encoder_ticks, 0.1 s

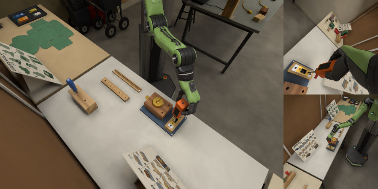R joints 40 3 65 -65 -26, 700 -206 237, 8 -30 -95, 95 32 -2, 36, tips 15 21 124, 21 71 125, 4 71 125, -12 71 121. Torso joints 936. Base. Camera 928 -480 806, -51 18 -84, 32 95 1
2498,2081,2788,1306,1755,36,15,21,124,21,71,125,4,71,125,-12,71,121,936,0,0,2048

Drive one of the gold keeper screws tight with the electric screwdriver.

2499,2081,2783,1308,1756,21,16,57,111,20,50,119,5,61,122,-12,64,120,936,0,0,2048
